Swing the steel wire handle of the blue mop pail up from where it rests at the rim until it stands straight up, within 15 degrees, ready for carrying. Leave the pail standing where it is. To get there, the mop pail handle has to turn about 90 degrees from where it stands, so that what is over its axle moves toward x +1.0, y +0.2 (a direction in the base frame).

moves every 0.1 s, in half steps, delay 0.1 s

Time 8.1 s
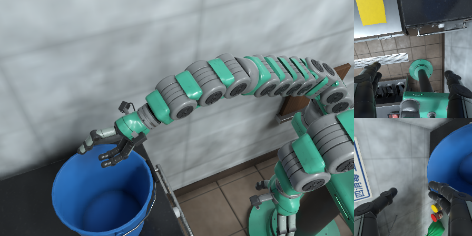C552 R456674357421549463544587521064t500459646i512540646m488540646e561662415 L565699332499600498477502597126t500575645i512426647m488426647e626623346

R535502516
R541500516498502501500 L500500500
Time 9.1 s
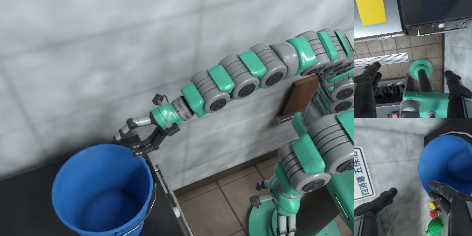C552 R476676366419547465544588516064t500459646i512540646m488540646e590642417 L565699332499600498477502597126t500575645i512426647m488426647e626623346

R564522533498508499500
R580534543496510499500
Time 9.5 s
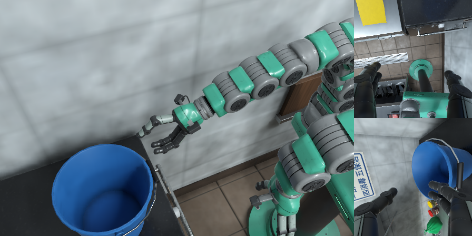C552 R490682373417545467544589510064t500459646i512540646m488540646e604637419 L565699332499600498477502597126t500575645i512426647m488426647e626623346

R553592529495514497500
R537598515496512499500
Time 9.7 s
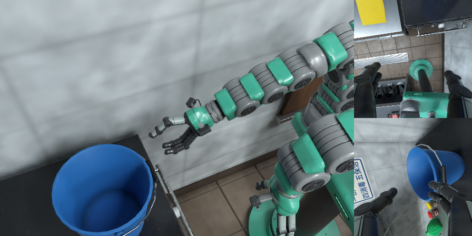C552 R497690378416544470545589506064t500459646i512540646m488540646e611637419 L565699332499600498477502597126t500575645i512426647m488426647e626623346

R513596509498510499500
R500580500498508499500
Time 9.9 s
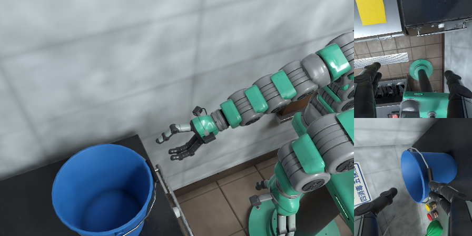C552 R500701379414543472544590503064t500459646i512540646m488540646e615641416 L565699332499600498477502597126t500575645i512426647m488426647e626623346

R496556499
R495530497
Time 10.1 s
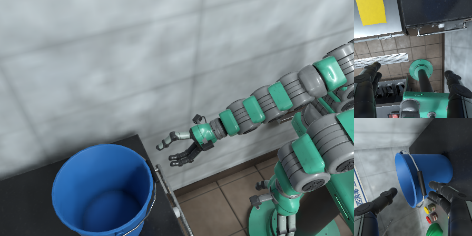C552 R500709379414544474545589501064t500459646i512540646m488540646e614647411 L565699332499600498477502597126t500575645i512426647m488426647e626623346

R498512499
R500504500
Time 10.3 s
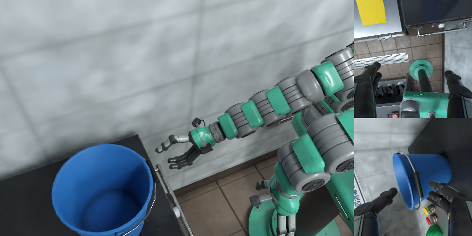C552 R499711379414544474545589501064t500459646i512540646m488540646e613649409 L565699332499600498477502597126t500575645i512426647m488426647e626623346

hold
hold
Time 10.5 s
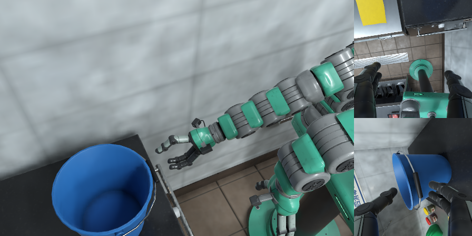C552 R499711379414544474545589501064t500459646i512540646m488540646e613649409 L565699332499600498477502597126t500575645i512426647m488426647e626623346

R490504494
R479510489
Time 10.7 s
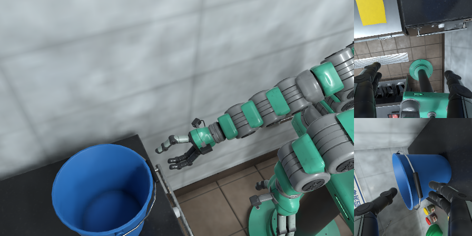C552 R499711379414544474545589501064t500459646i512540646m488540646e613649409 L565699332499600498477502597126t500575645i512426647m488426647e626623346

R467516484
R458520480
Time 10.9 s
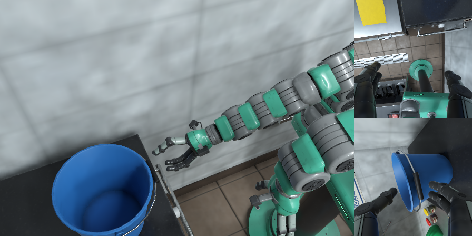C552 R496713378414544475545589501064t500459646i512540646m488540646e611650408 L565699332499600498477502597126t500575645i512426647m488426647e626623346

R458520480
R460516484498500501500
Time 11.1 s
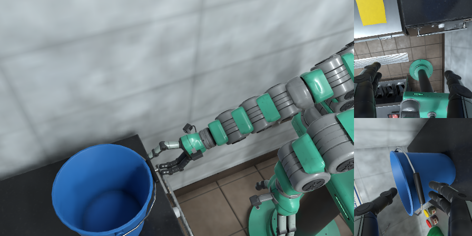C552 R491715375414545475546589501064t500459646i512540646m488540646e607653407 L565699332499600498477502597126t500575645i512426647m488426647e626623346

R472508487
R485506491
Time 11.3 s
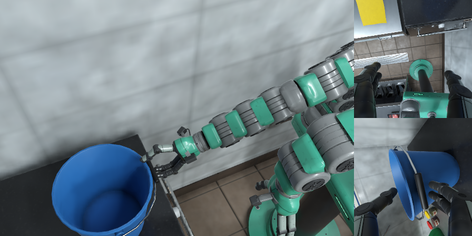C552 R487716373414544475546589501064t500459646i512540646m488540646e603656405 L565699332499600498477502597126t500575645i512426647m488426647e626623346

R496490499
R502472501501500502500
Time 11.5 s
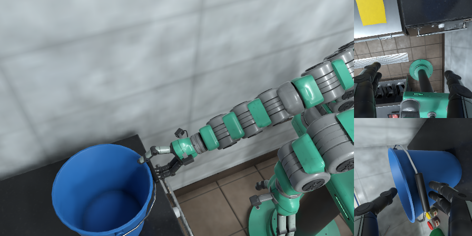C552 R486716373414544474546589500064t500459646i512540646m488540646e601657405 L565699332499600498477502597126t500575645i512426647m488426647e626623346

R502458501
R500452500499500502500
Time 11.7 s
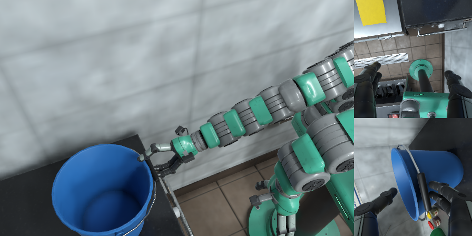C552 R487713373414544475545589501064t500459646i512540646m488540646e602655405 L565699332499600498477502597126t500575645i512426647m488426647e626623346

R496446499499500504500
R493440496499500504500
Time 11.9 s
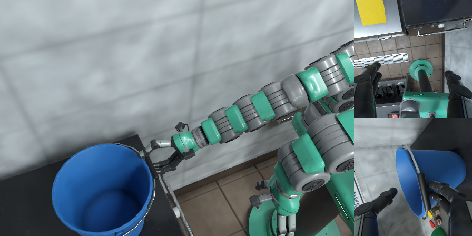C552 R486708373413543474544590500064t500459646i512540646m488540646e603653407 L565699332499600498477502597126t500575645i512426647m488426647e626623346

R488440495499500504500
R486446493499500504500
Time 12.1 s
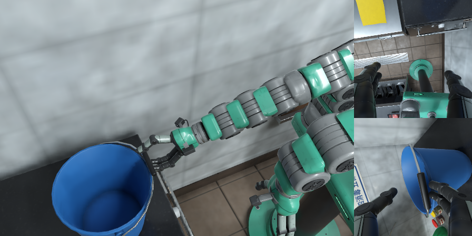C552 R485701372413541474543590500064t500459646i512540646m488541646e604650408 L565699332499600498477502597126t500575645i512426647m488426647e626623346

R484458494
R485468491497500503500
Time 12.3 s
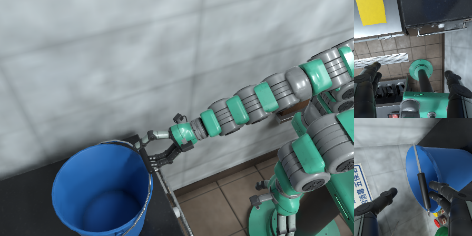C552 R484696372412540474542591500064t500459646i512540646m488541646e603649408 L565699332499600498477502597126t500575645i512426647m488426647e626623346

R492484494499500502500m500499500
hold
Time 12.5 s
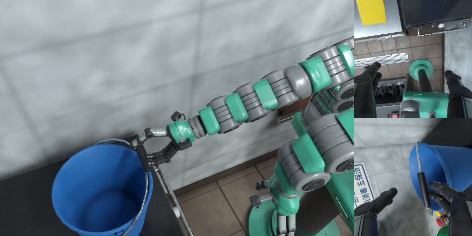C552 R482692371412539474541591499064t500459646i512540646m488541646e602648409 L565699332499600498477502597126t500575645i512426647m488426647e626623346

hold
R499502502
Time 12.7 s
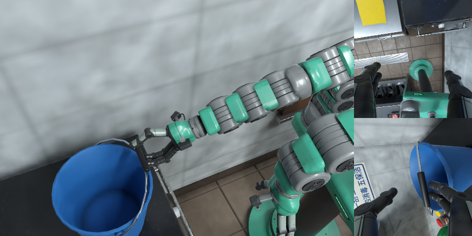C552 R482692371412539474541591499064t500459646i512540646m488540646e602648409 L565699332499600498477502597126t500575645i512426647m488426647e626623346

hold
hold
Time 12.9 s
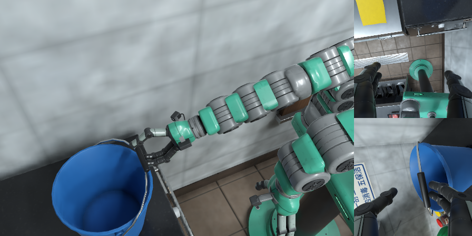C552 R482692371412539474541591499064t500459646i512540646m488540646e602648409 L565699332499600498477502597126t500575645i512426647m488426647e626623346

R493488496
R485474491499500502500
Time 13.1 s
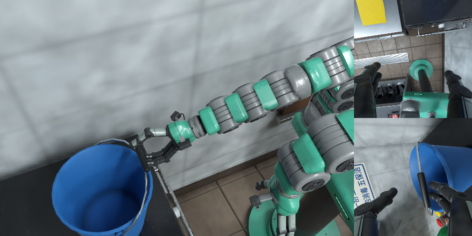C552 R482692371412539474541591499064t500459646i512540646m488540646e602648409 L565699332499600498477502597126t500575645i512426647m488426647e626623346

R474462488499500504500
R465456484499500504500
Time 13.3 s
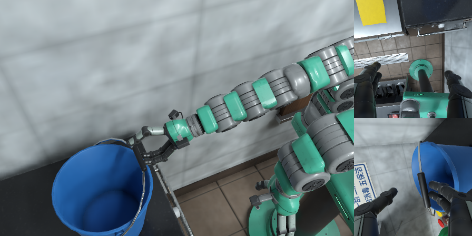C552 R480689370411538474540592499064t500459646i512540646m488540646e601648409 L565699332499600498477502597126t500575645i512426647m488426647e626623346

R456454481497500505500
R452452475498500507500
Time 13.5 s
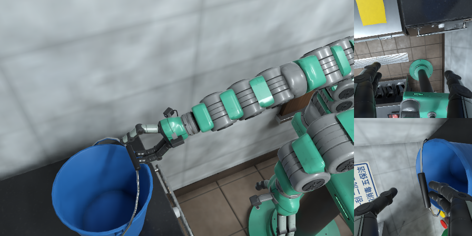C552 R476684368411538474539592499064t500459646i512540646m488540646e598648409 L565699332499600498477502597126t500575645i512426647m488426647e626623346

R448458475498498507500
R446468475498498507500
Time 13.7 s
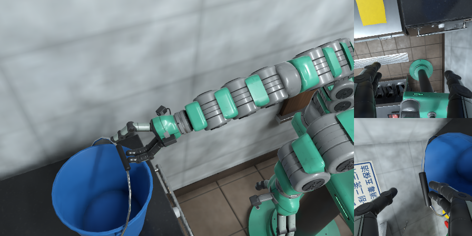C552 R471679366410536475537593498064t500459646i512540646m488540646e593649409 L565699332499600498477502597126t500575645i512426647m488426647e626623346

R449476478
R458486480497498505500
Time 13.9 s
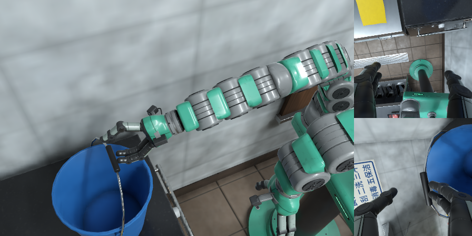C552 R465676363409534474536593498064t500459646i512540646m488540646e586652410 L565699332499600498477502597126t500575645i512426647m488426647e626623346

R466492482497498505500
R471496485
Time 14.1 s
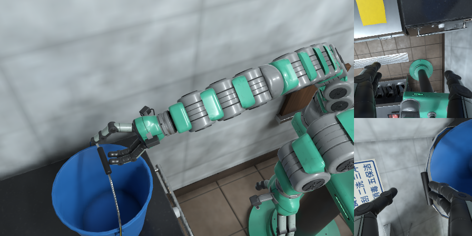C552 R461674361409533474535594497064t500459646i512540646m488540646e580655412 L565699332499600498477502597126t500575645i512426647m488426647e626623346

R479498491
R488494495499498504500
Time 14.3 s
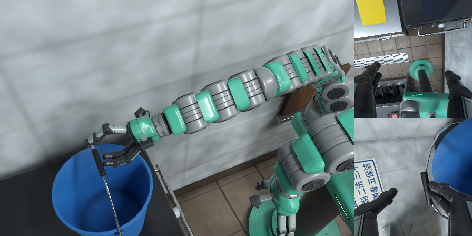C552 R458674360409533474534594497064t500459646i512540646m488540646e575659412 L565699332499600498477502597126t500575645i512426647m488426647e626623346

R495502497
R498502499
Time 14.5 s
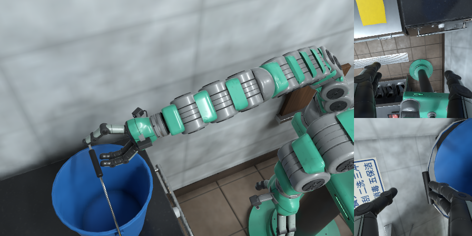C552 R457673360409531473533594497064t500459646i512540646m488540646e574660412 L565699332499600498477502597126t500575645i512426647m488426647e626623346

hold
hold
R514500505
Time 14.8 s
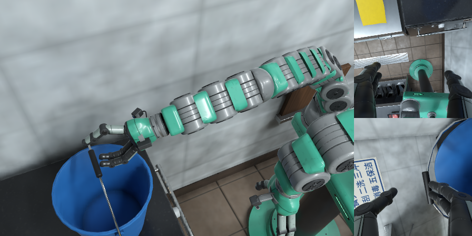C552 R457674359409531473533594497064t500459646i512540646m488540646e573660412 L565699332499600498477502597126t500575645i512426647m488426647e626623346

R528496511
R546488517
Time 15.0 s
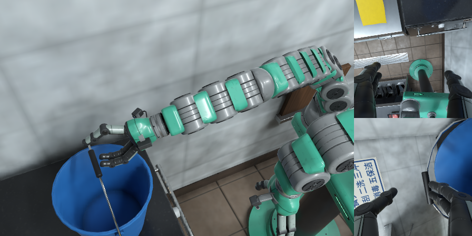C552 R457674360409531473533594497064t500459646i512540646m488540646e575659412 L565699332499600498477502597126t500575645i512426647m488426647e626623346

R557484526
R568480530
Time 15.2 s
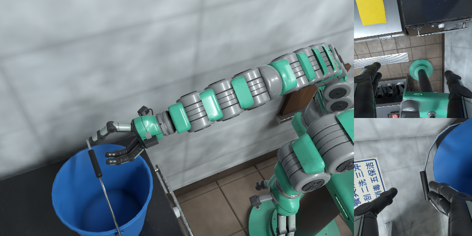C552 R462673362409531473533595497064t500459646i512540646m488540646e581655411 L565699332499600498477502597126t500575645i512426647m488426647e626623346

R579480531
R576478528
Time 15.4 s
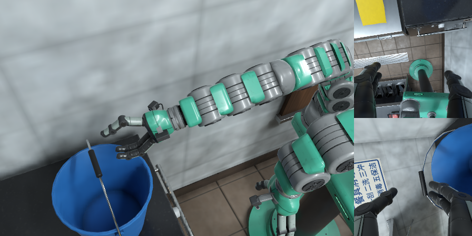C552 R469671365409530472532595497064t500459646i512540646m488540646e590649411 L565699332499600498477502597126t500575645i512426647m488426647e626623346

R555486521
R530492513
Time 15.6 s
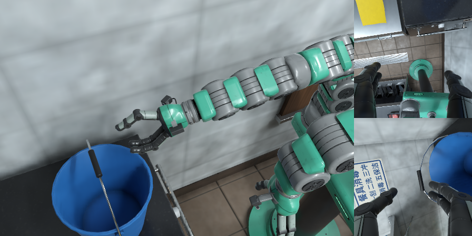C552 R477669368409530472532595497064t500459646i512540646m488540646e600643411 L565699332499600498477502597126t500575645i512426647m488426647e626623346

R510498508
R504496501
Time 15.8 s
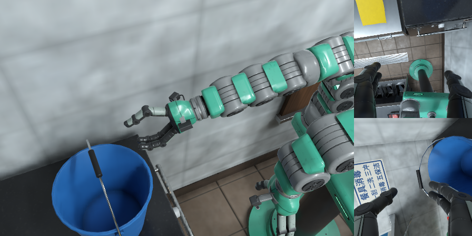C552 R481668370409530473532595497064t500459646i512540646m488540646e603641412 L565699332499600498477502597126t500575645i512426647m488426647e626623346

hold
hold
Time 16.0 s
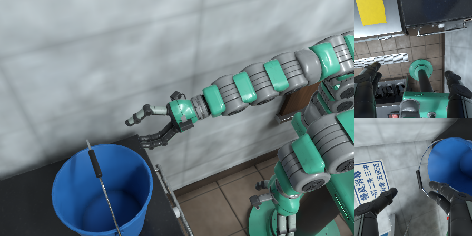C552 R481668370409531473533594497064t500459646i512540646m488540646e604641412 L565699332499600498477502597126t500575645i512426647m488426647e626623346

hold
hold
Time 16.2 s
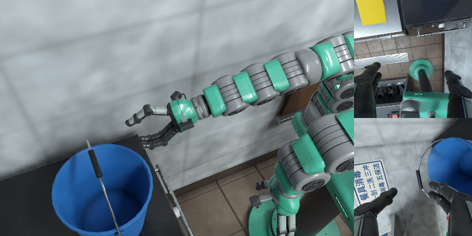C552 R481668370409531473533594497064t500459646i512540646m488540646e604641412 L565699332499600498477502597126t500575645i512426647m488426647e626623346

hold
hold
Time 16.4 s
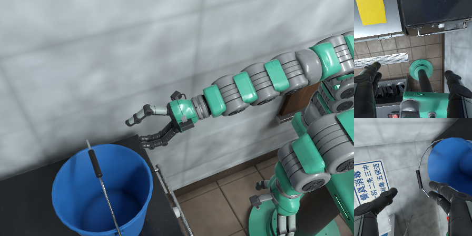C552 R481668370409531473533594497064t500459646i512540646m488540646e604641412 L565699332499600498477502597126t500575645i512426647m488426647e626623346

R500500500
hold
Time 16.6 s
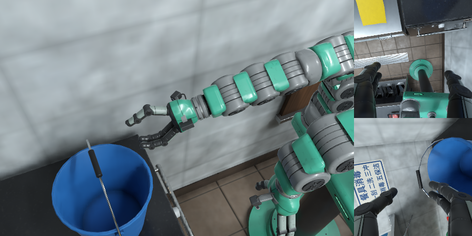C552 R481668370409531473533594497064t500459646i512540646m488540646e604641412 L565699332499600498477502597126t500575645i512426647m488426647e626623346

hold
hold
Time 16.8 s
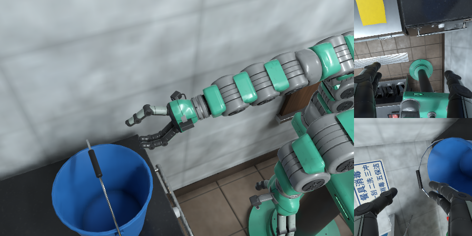C552 R481668370409531473533594497064t500459646i512540646m488540646e604641412 L565699332499600498477502597126t500575645i512426647m488426647e626623346

done
